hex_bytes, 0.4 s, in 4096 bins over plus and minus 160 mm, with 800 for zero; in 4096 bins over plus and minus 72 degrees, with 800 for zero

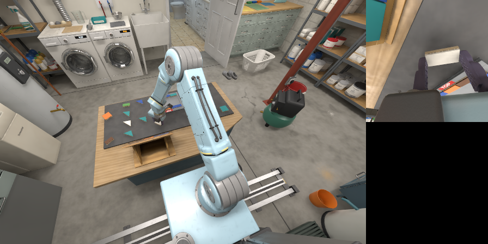R -137 689 513, 0 100 0, -89 0 45, 50. Base. Camera 744, 0 80 60, 100 0 0

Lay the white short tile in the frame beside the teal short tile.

37C88E7907FD7FB9BA636800800800
